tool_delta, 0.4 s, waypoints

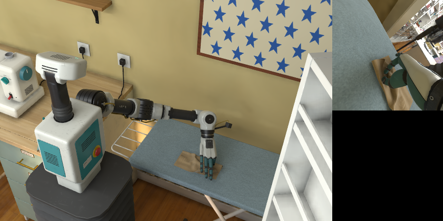R 212 1455 1302, -7 100 0, 11 1 -99, 53, tips 16 34 124, 20 58 125, 4 147 108, -17 140 103, -36 120 88. Camera 1490, 0 65 76, 100 -1 0

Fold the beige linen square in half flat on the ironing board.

R500500500499499499505t500500500i500512500m500499501r500500500l500500500
